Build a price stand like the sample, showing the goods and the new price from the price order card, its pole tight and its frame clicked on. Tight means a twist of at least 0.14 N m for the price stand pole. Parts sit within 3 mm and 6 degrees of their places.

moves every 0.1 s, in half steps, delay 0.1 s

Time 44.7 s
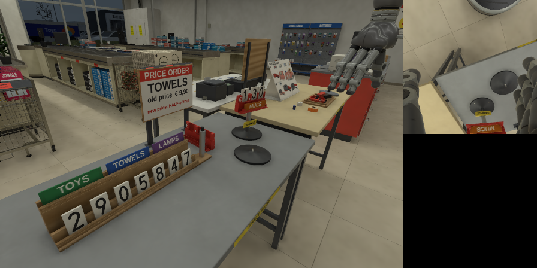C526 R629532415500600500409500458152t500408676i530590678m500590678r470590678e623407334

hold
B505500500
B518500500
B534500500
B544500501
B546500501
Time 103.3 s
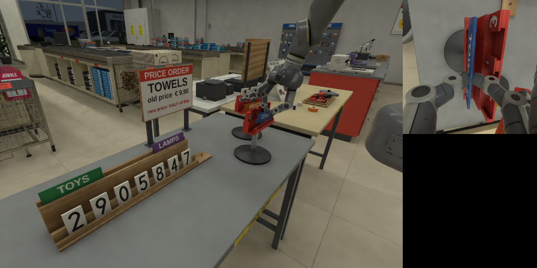C526 R568563437475596508428475564000t500489675i530608670m500510677r470596676e603417374

R501510502501498504500
R503512501
R501510502499500503500
R500506504
R501504508500500500500
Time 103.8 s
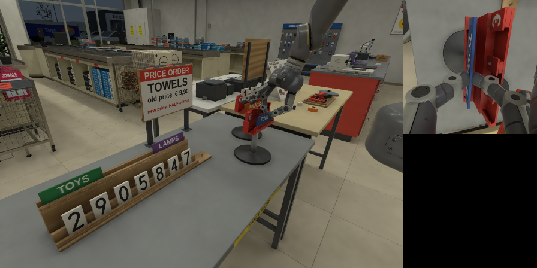C526 R569565437473596508428474564000t500489675i530608670m500510677r470596676e605419377

R503502507
R503500507499500498500
R506500509
R503500507501500497500
R501502504504500494500
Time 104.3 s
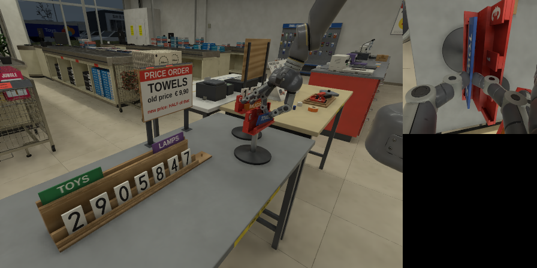C526 R570566440474596508427475564000t500489675i530608670m500510677r470596676e605420378

R497504497508502493500
R498506494510502494500
R498504494509500496500
R499502496506500498500
hold
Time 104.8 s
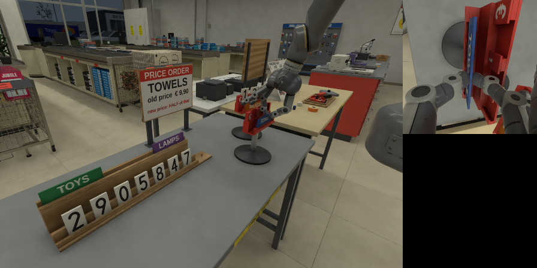C526 R569567439478596515427474563000t500489675i530608670m500510677r470596676e602419376

R500500500
hold
hold
R499504498504500505500
R499508498510500509500
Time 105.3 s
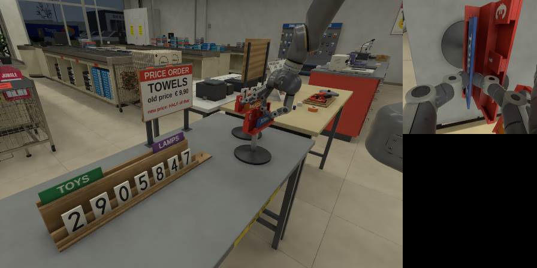C526 R569567439478596516427473562000t500489675i530608670m500510677r470596676e601418376

R503508497511502511500
R501506497512500513500
R500504500511500511500e564508515
hold
hold
